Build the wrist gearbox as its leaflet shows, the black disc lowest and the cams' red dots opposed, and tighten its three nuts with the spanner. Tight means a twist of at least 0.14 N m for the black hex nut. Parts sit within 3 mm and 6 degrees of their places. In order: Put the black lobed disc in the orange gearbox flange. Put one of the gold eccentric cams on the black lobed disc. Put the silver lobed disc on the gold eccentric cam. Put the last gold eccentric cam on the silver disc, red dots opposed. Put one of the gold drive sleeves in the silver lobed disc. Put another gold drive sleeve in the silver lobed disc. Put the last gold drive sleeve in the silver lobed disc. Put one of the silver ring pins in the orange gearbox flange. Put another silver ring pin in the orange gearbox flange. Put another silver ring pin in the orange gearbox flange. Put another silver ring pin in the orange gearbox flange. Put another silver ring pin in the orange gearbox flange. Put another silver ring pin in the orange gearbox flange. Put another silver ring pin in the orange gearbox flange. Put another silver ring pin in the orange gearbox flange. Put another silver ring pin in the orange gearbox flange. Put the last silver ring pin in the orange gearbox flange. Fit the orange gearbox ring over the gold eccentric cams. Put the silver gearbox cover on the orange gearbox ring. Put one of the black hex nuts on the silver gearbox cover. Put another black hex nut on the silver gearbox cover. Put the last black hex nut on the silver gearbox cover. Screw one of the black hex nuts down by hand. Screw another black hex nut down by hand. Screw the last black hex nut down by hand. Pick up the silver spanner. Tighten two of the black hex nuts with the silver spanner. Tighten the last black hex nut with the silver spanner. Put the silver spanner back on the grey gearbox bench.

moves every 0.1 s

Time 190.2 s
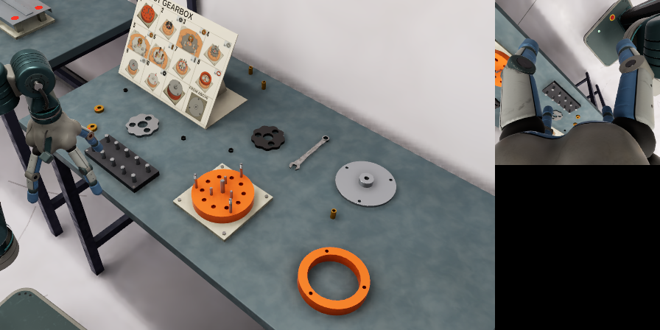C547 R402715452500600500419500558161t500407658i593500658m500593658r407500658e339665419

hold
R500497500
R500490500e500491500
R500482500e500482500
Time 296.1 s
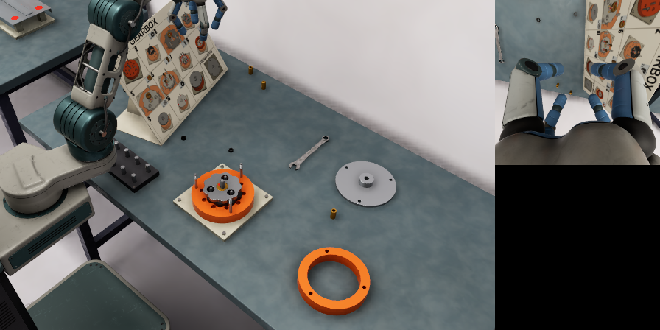C547 R469700574501600500470500595070t500455657i544500657m500544657r456500658e427661521

Re491496507
Re490496507
R500499500500500500500e490497507
Ri499500500m500499500r501500500e491498508
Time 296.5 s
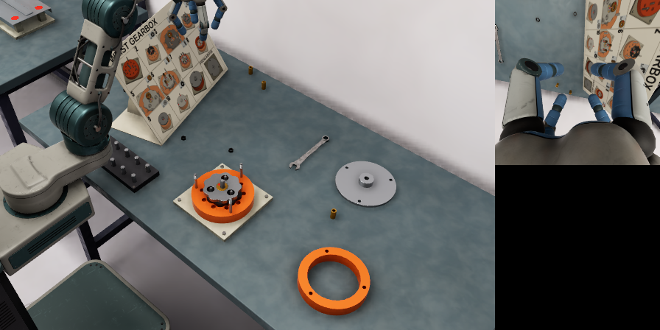C547 R469700574500600500469500595070t500455657i544500657m500544657r456500658e423659524

R503504502t500511500i488500500m500488500r512500500
R508511504501502498500
R515519506502504497500t500511500i488500500m500488500r512500500
R519524509503505497500t500511500i488500500m500488500r512500500e502502503
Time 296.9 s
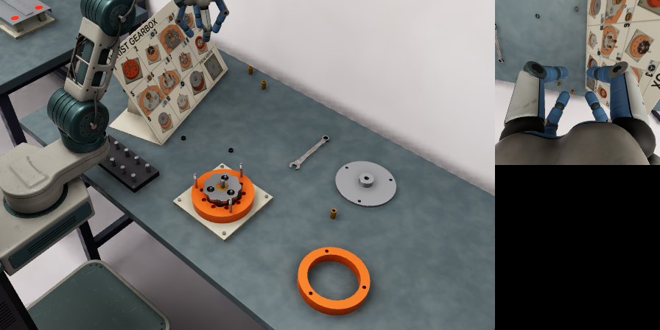C547 R472705576502600502472499596049t500466657i534500657m500534657r466500658e423660525

R522530514504506496500t500503499i495500498m500495498r506500498e498505512
R527536516506507495500t500501500i499500500m500499500r502500500e497508515
R531540517506508494500t500502500i497500499m500497499r504500499e503510513
R533542516507509494500t500511496i484500494m500484494r516500494e508511510
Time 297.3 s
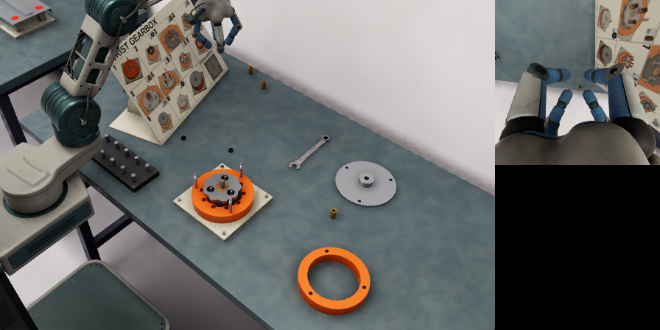C547 R483719582508599508481494598040t500470657i528500657m500528657r473500657e424663530

R534543517507509494500t500504501i497500501m500497501r503500501e512513509
R533543518507508494500t500501500i499500500m500499500r502500500
R533542518507508494500t500506498i491500496m500491496r510500496
R534542517508509494500t500501500i500500501m500500501r499500500
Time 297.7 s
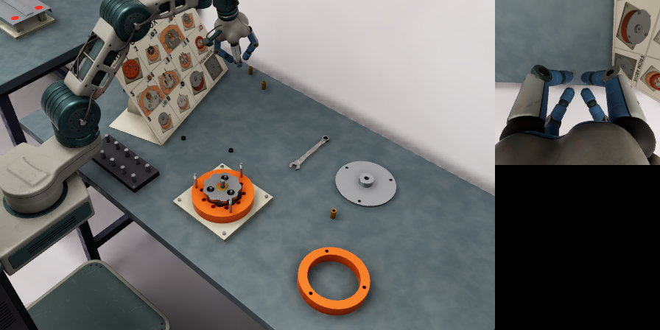C547 R496735589516598515491487599028t500475657i522500656m500522656r479500656e430670534

R533542517508509494500t500505498i492500497m500492497r507500497
R530538516507507495500t500496503i508500504m500508504r491500504
R525532514506506496500
R519523510505505496500t500496502
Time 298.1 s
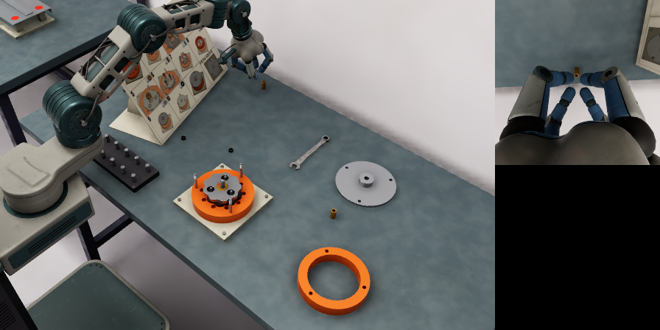C547 R510754596525594522502477597025t500477657i521500656m500521656r479500656e438680538

R512515507504503497500
R505506504
R502501501
hold
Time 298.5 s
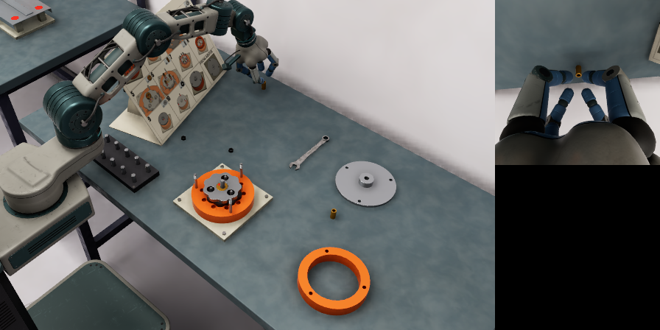C547 R513758598528593525504473596030t500475657i524500657m500524657r476500657e440683539

R500500500
hold
R501507502
R502515504501500499500
R503520505
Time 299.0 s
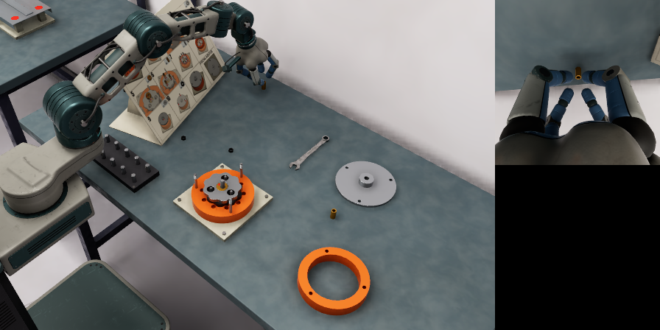C547 R514761599528593525504473596030t500475657i524500657m500525657r476500657e440685539

R503519505
R504517505
R505515504t500502500i498500500m500498500r502500500
R504510503t500505500i495500500m500495500r505500500
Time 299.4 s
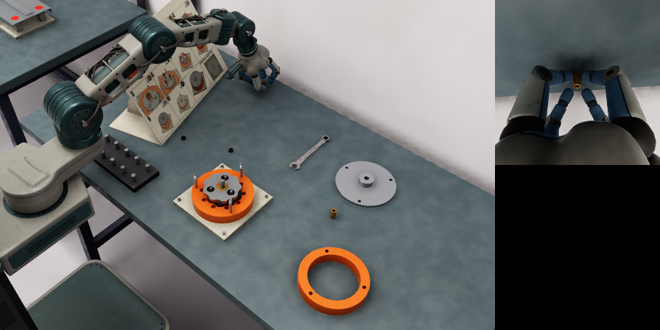C547 R515768601528593525504473596030t500476657i524500657m500524657r476500658e442690541

hold
Rt500505500i495500500m500495500r505500500
Rt500505500i495500500m500495500r505500500
Rt500505500i495500500m500495500r505500500
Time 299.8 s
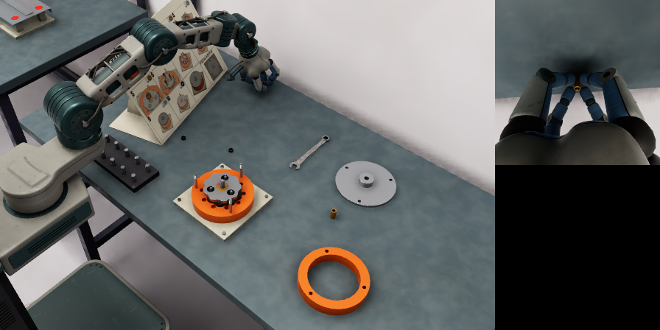C547 R516769602529592525504472596018t500482657i519500657m500519657r482500658e443691541

Rt500505500i495500500m500495500r505500500
Rt500505500i495500500m500495500r505500500
Rt500501499i498500499m500498499r502500499
Rt500503497i494500496m500494496r506500496
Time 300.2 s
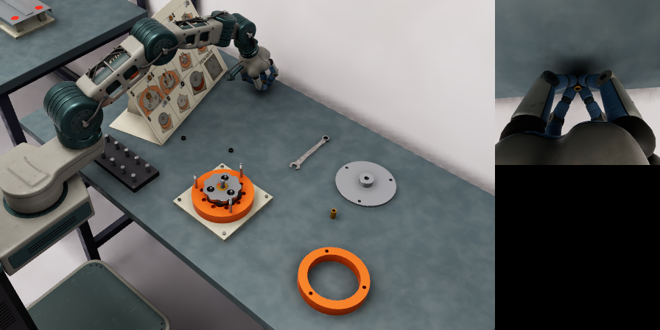C547 R516769602529592525504472596012t500486658i515500658m500516658r485500658e443691541

Rt500506496i490500494m500490494r510500494
Rt500506497i491500495m500491495r509500495
Rt500505498
hold
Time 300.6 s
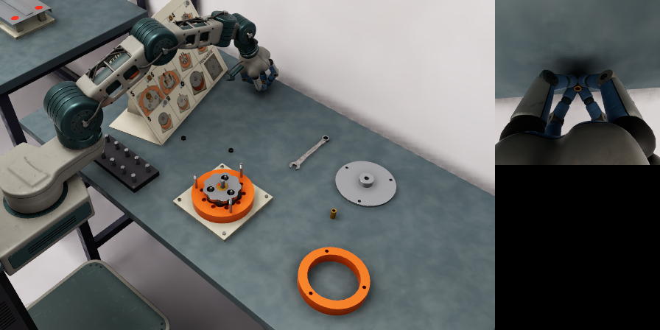C547 R516769601529592525504472596009t500486657i514500657m500514657r486500657e443691541

hold
R500493500
R500483500
R499476497
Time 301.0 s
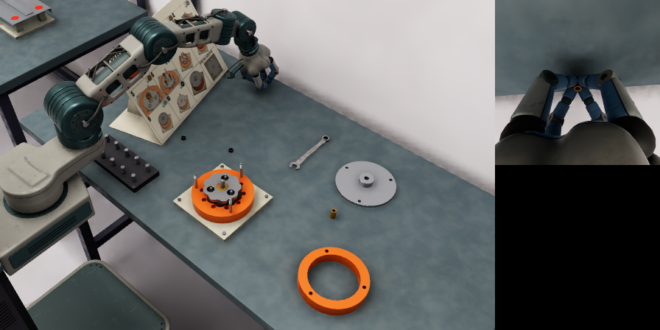C547 R516766602529592525504472596009t500486657i514500657m500514657r486500657e442690541

R498473492
R496478480499499501500
R494485466497498502500
R493489453496497503500
